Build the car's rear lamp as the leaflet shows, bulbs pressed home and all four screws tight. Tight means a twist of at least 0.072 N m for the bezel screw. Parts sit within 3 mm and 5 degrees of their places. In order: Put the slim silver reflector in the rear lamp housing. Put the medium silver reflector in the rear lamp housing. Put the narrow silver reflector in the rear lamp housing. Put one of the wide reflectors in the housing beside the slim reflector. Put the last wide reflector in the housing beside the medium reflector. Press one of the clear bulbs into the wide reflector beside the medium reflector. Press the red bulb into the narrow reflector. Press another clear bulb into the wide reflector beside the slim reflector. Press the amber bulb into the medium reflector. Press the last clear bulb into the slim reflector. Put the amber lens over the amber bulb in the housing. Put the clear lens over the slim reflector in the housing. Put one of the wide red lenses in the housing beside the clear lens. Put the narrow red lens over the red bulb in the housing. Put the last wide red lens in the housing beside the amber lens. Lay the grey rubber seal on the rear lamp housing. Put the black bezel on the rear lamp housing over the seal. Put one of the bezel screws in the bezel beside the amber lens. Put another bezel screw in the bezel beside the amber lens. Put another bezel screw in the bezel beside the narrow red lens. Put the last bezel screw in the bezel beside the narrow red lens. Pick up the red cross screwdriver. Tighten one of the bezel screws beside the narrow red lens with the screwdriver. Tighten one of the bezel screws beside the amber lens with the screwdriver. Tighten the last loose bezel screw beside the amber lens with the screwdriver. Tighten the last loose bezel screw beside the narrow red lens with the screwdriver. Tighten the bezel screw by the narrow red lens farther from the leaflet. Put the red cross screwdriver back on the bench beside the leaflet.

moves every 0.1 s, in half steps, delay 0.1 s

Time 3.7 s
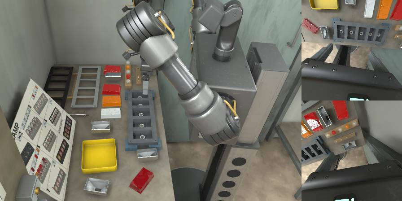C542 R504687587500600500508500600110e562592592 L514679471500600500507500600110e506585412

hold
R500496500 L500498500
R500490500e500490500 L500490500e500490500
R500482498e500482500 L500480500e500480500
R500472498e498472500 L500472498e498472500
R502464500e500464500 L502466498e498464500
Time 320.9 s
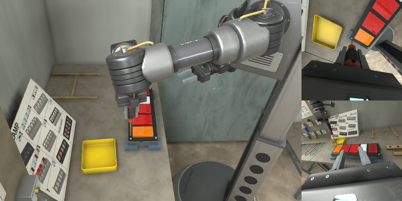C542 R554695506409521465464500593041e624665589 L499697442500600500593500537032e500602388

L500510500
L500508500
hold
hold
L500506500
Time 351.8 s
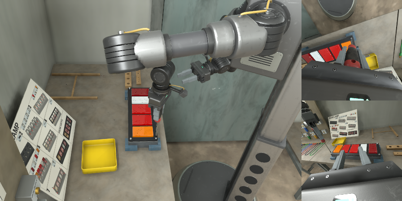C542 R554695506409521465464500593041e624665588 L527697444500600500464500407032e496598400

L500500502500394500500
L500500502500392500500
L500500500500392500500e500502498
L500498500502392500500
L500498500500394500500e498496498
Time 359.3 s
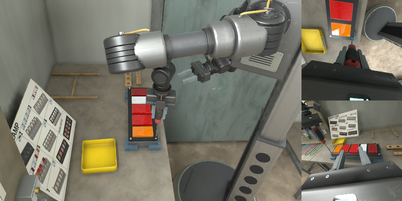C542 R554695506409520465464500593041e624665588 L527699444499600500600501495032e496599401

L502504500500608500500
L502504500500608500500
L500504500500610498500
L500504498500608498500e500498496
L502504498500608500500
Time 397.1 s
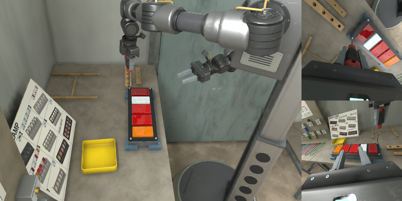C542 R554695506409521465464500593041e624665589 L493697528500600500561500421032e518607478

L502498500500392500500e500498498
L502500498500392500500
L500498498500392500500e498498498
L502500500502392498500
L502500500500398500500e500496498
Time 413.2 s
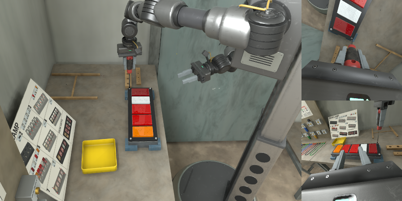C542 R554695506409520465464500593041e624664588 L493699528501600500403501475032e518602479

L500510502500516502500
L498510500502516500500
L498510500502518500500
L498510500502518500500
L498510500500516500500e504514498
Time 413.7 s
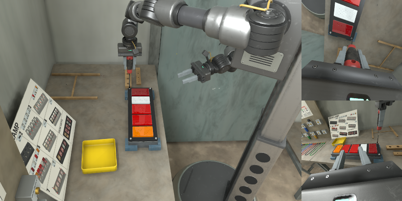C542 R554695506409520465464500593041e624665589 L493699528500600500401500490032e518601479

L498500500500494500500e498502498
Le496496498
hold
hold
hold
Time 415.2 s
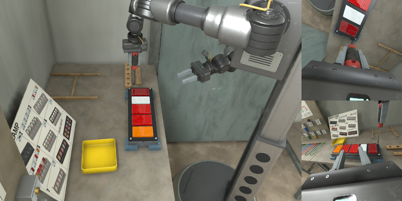C542 R554695506409521465464500593041e624665589 L501693529500600501403500475032e514596475

L572500504500476500500
L564500502498478500500
L548500503498484500500
L532500504500490500500
L518500503
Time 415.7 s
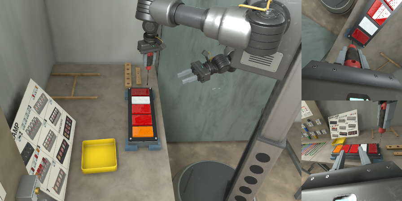C542 R554695506409520465464500593041e624665589 L518693529499600500410499456032e514598475

L510500499500492498500
L504500498500468498500
L502500500500442500500
L500500500500430500500
L500498500500432500500
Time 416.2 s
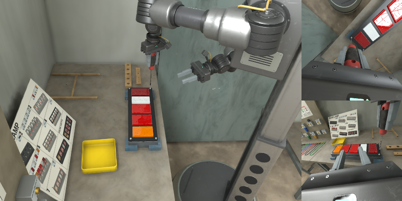C542 R554695506409521465464500593041e624665589 L521693530500600500424500435032e514600475

L500500500500458500500
hold
hold
hold
hold
hold
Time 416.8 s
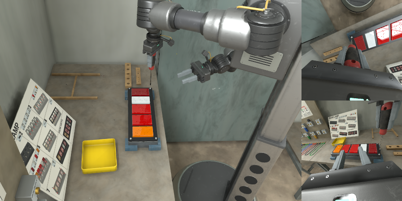C542 R554695506409521465464500593041e624665589 L521693530500600500448500415032e514603474

hold
L500504500500502500500
L500508500500504502500
L500514500500508502500
L500518502500512500500
L500518500500510500500
L500514500500508500500
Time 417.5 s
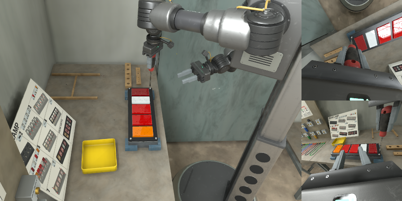C542 R554695506409521465464500593041e624665589 L521696530499600500443500418032e515604475

L500510500
L500508500
L500510498
L500512498
hold
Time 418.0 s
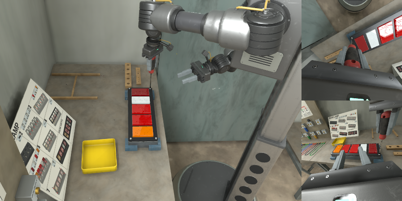C542 R554695506409520465464500593041e624665588 L521699530500600500440500420032e516606475

hold
hold
L498510500500520500500
L498510500500540500500
L500510500500550500500
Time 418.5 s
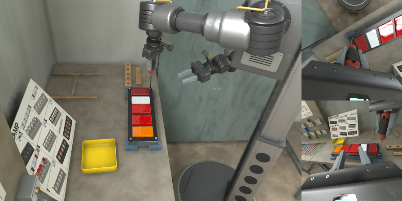C542 R554695506409520465464500593041e624665588 L521699530500600500433500426032e516605476

L500510500500550500500
L500510500500550500500e502486506
L500510498500550500500
L500510498500550502500
L500510500500550502500
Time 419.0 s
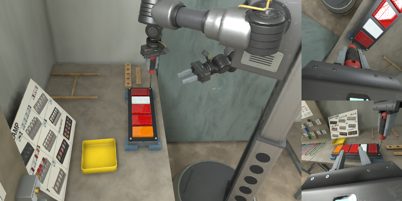C542 R554695506409520465464500593041e624664588 L521699530500600500409500459032e516601477

L498510500500550500500
L498510500498548500500
L500510500500536500500
L500510498500526502500
L500510498500520500500
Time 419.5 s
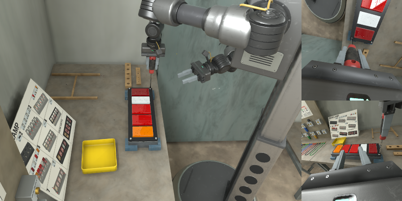C542 R554695506409520465464500593041e624664588 L521699530500600500400500499032e517598478

L498510500500516500500
L498510500500516500500
L500510500500518500500
L500510500500518502500
L500510500500518502500
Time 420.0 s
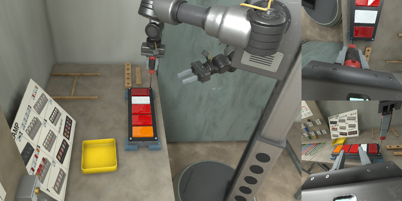C542 R554695506409520465464500593041e624664588 L521699530500600500401500514032e517597478

L498510500500518500500
L498510500500518500500
L500508500500518500500
L498500500500498500500
hold
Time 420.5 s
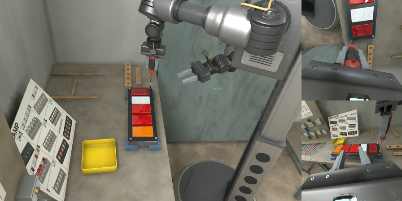C542 R554695506409520465464500593041e624664588 L521699530500600500404500529032e517596479

hold
hold
hold
L502494500500492502500
L502488502500486502500
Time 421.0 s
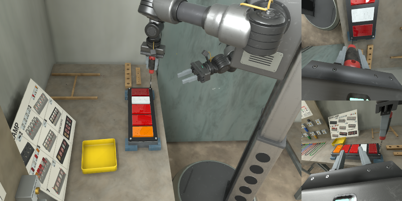C542 R554695506409520465464500593041e624664588 L521699530500600500403500526032e517596479

L502480500
L500476498500496500500
L492478498500496500500
L480484497500492500500
L464492496500488500500
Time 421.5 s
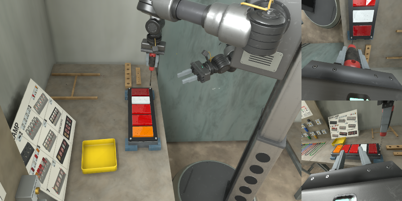C542 R554695506409520465464500593041e624664588 L521694530499600500402499518032e516593478

L450498497500484500500
L434500496500478500500
L421500493500476500500
L427498492500476500500
L438498494502480500500
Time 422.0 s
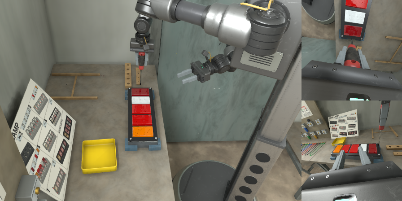C542 R554695506409521465464500593041e624664588 L506693529500600500400500502032e515594476

L452498497502484502500
L466498498500490502500
L480498499500494500500
L490500501500490500500
L496500500500454500500
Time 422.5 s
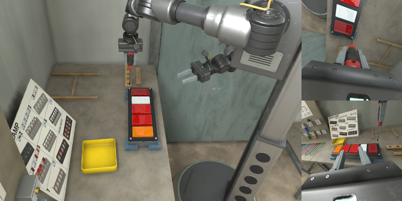C542 R554695506409521465464500593041e624664588 L494693529500600501401500488032e515596477

L500498500500414500500
L500498498500392500500
L500498498500392500500
L500500500500392500500
L500500500500392500500
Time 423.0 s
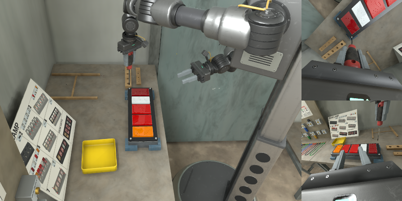C542 R554695506409521465464500593041e624664588 L493693529499600500435500424032e516601476

L502500500500390500500e502506502
L502498500500398500500
L502498500500436500500
hold
Le500494500
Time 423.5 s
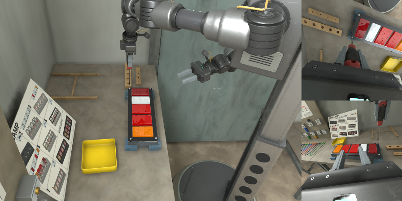C542 R554695506409521465464500593041e624665588 L493693529499600500517500401032e516603476

L500500500500500500500
hold
hold
hold
L500508500
L500518500
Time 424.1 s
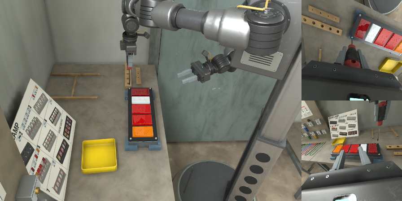C542 R554695506409521465464500593041e624664588 L493693529499600500518500402032e516603477

L502522500500502500500
L502520500
L500516500
L500512500
L500512500
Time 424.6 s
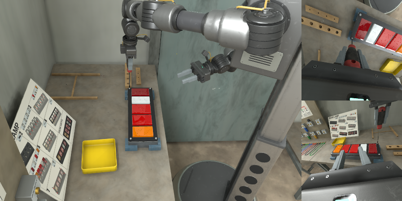C542 R554695506409521465464500593041e624664588 L493698529499600500517500402032e518606478

L500512500
L500510502502500500500
hold
hold
L500510502502520498500
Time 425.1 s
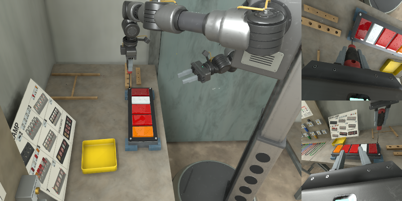C542 R554695506409520465464500593041e624664588 L494699528499600499517500402032e520607479

L500510502502540500500
L502510502502546500500
L502510502502546500500
L500510502502548498500
L500508502502546498500
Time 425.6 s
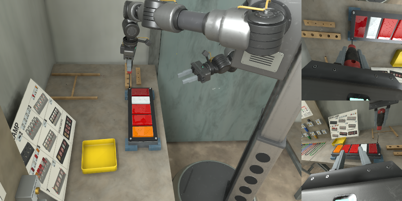C542 R554695506409520465464500593041e624664588 L494699528499600500487500401032e519606479

L500508502500536498500
L500508502500524500500
L502508502502518500500
L502508500502516500500
L500508502502516498500
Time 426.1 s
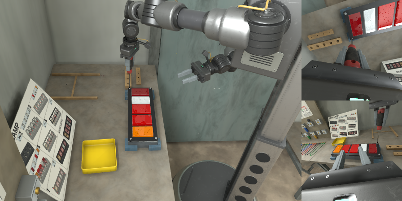C542 R554695506409520465464500593041e624664588 L494699529499600500460499409032e519604479

L500508502502518498500
L500508502502518500500
L500508502502516500500
L500508502502516500500
L500508502502518500500
